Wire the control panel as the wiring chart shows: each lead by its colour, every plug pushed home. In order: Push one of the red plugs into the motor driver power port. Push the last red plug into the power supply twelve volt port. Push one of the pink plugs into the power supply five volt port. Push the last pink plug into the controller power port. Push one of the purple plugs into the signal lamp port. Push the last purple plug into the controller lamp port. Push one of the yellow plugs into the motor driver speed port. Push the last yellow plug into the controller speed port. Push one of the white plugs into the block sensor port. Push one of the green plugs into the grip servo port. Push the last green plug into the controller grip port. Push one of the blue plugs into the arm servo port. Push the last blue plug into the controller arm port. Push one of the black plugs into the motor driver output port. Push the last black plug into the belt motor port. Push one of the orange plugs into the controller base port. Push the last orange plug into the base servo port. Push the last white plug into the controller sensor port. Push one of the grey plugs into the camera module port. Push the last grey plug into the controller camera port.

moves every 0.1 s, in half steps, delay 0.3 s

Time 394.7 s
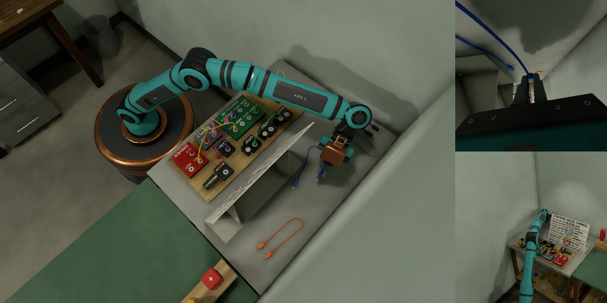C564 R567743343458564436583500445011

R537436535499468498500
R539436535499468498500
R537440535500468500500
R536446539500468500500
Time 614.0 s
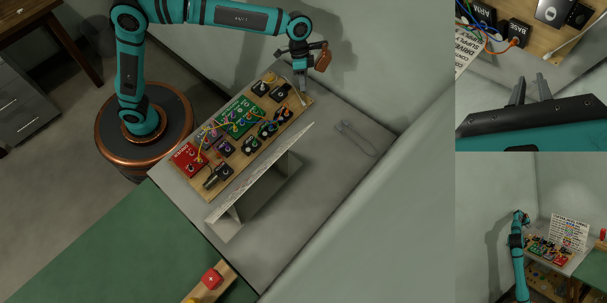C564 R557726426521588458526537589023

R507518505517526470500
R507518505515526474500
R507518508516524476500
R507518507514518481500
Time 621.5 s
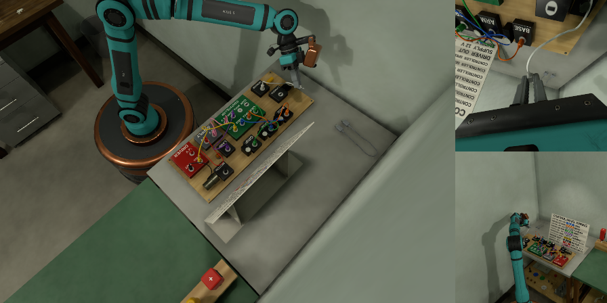C564 R551719424529577443543543579011

R468458494483466519500
R465460495482466519500
R464462495482468520500
R461464497480468521500
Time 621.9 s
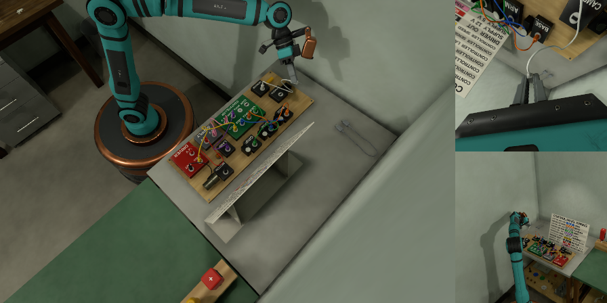C564 R546712423532574441519556581011

R460466496481468521500
R458464495481468521500
R459464493481468522500
R460466494481468521500
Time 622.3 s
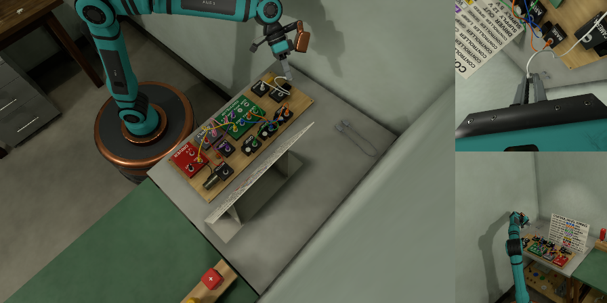C564 R540705423535572440495566575011

R459468496481468521500
R460466497481468520500
R459466496480468521500
R458466494478468522500
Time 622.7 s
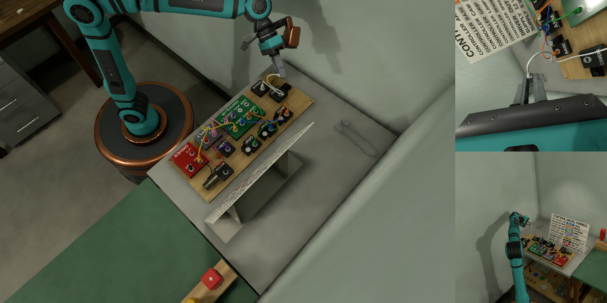C564 R533699421538569439471572563011

R458466494479470522500
R460470497481472521500
R473478498487482513500
R486488500493490507500
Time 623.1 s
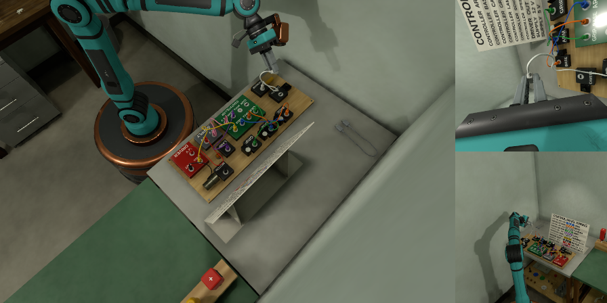C564 R526694420541567438449574545011

hold
hold
hold
R484494500492490506500
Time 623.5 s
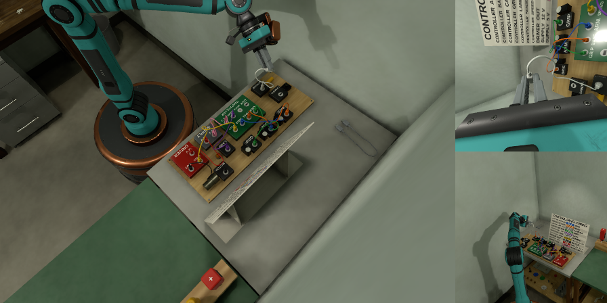C564 R522691420543565438439572533011

R471494497485480515500
R460498496479472521500
R459508495479470522500
R460516493478470523500
R460522494478470523500
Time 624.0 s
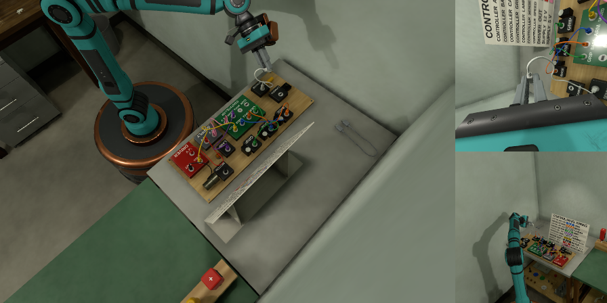C564 R521690420543565437436571529011

R461522495479470523500
R460524496479470521500
R460524497477472521500
R460524496478472522500
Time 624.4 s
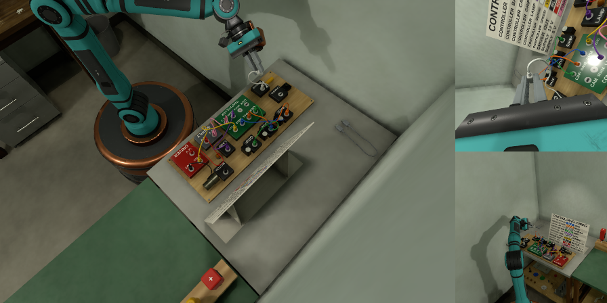C564 R513693418546562437422562503011

R464526498477472524500
R466526498476472523500
R471530500477472522500
R477532500477472521500
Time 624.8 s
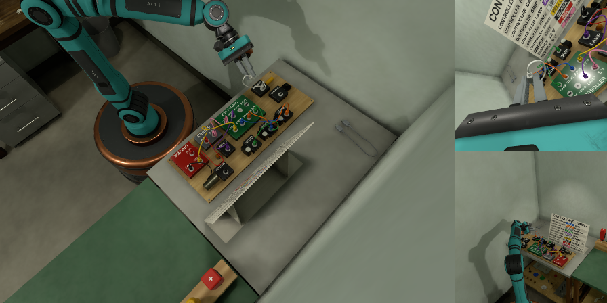C564 R507697417549560437416551483011

R482536501477472523500
R487538503475472523500
R489540503476474523500
R490538505477474521500
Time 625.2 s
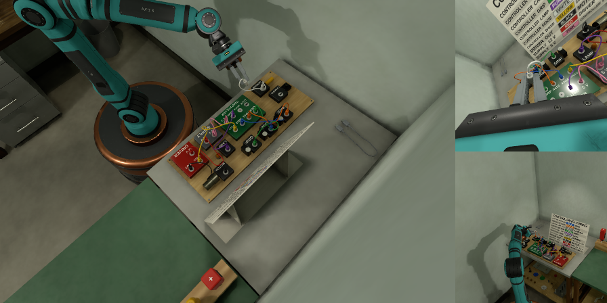C564 R501704417553558438415532458011

R488538504480478518500
R486538505484482515500
R486540504488488511500
R488540505492492506500
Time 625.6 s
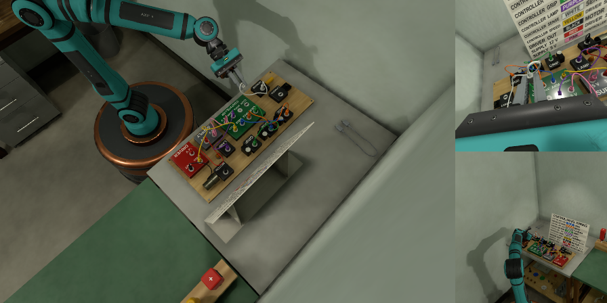C564 R500710417555557438420515443011

R489540503
R489538503
R492536503
R492536503
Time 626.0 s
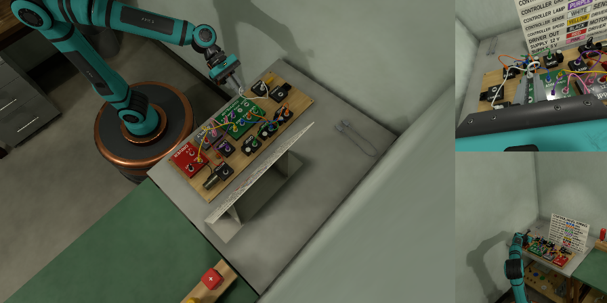C564 R497719418556555439426501433011

R493534502
R493532502
R494530500
R494528500
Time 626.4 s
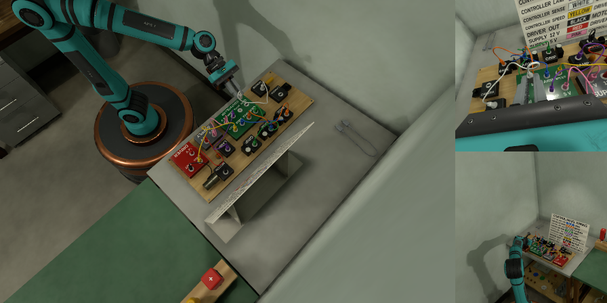C564 R496726418556555438426500432011

R496526502
R496524502
R497522500
R497518500
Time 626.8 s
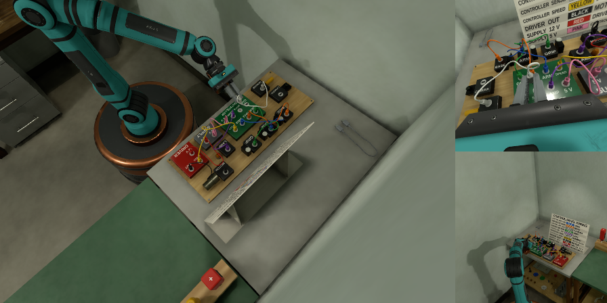C564 R495731418557555439426500433011

R497514500
R499512501
R499508501
hold
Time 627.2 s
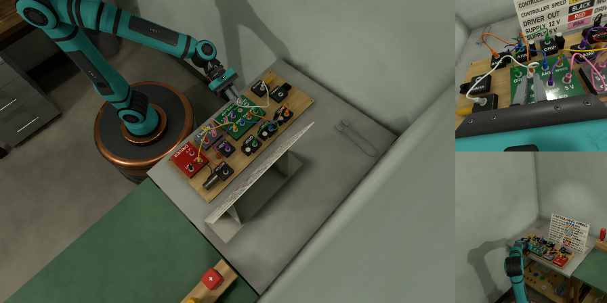C564 R495737418556555439426500433011

R497500500
hold
hold
R497504500499498499500
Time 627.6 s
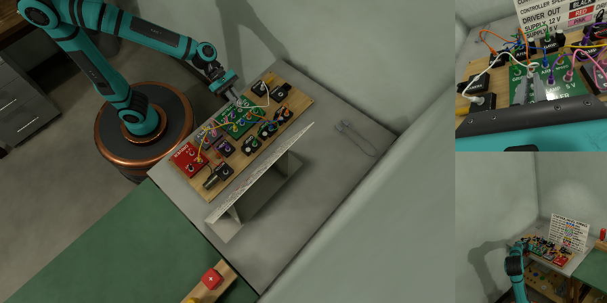C564 R495738418556555439426500433011

R497508500
R497514500496498499500
R497512500
R497510500
R497506500
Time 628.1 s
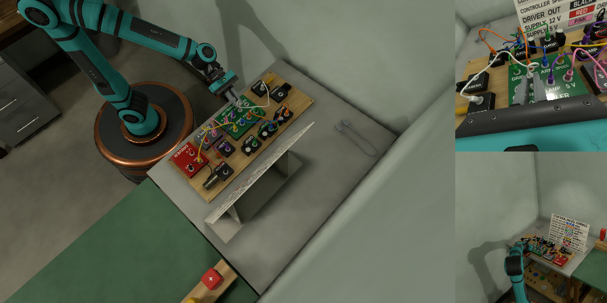C564 R495740418557555439427500432011

R497504500
R497504500
R499504501
hold
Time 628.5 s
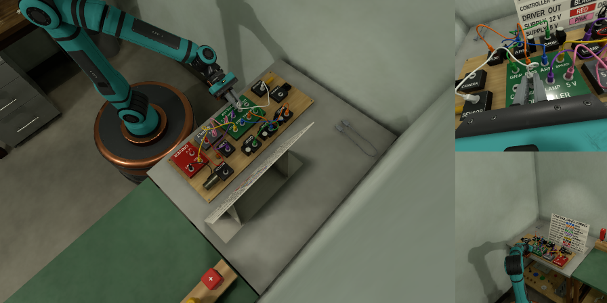C564 R495742418558554438427500432011

R497502500
R497500500
hold
hold
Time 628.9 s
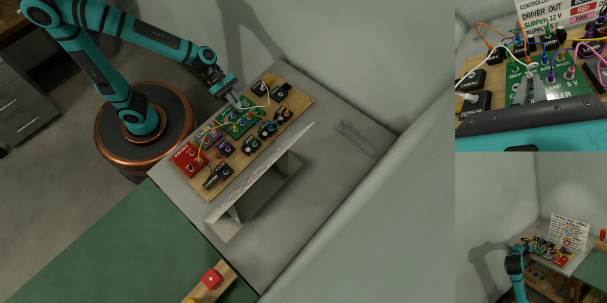C564 R495743418558553438427500432011

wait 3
R497500500
R497502500
R497504500
R497506500
R497506500
R497506500
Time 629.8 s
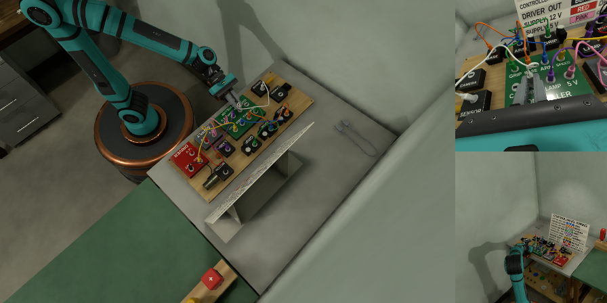C564 R495743418558553438427500432011

hold
R497506500
R497506500
R497508500
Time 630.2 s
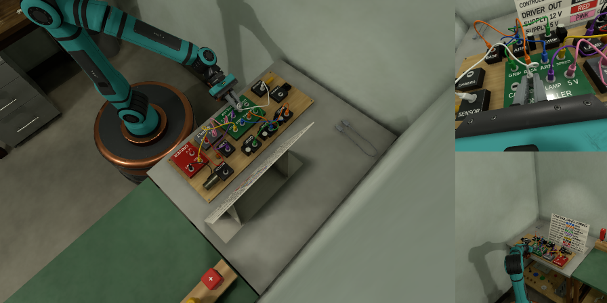C564 R495744418558553438427500432011

R497510500
R497510500
R497508500
R497508500
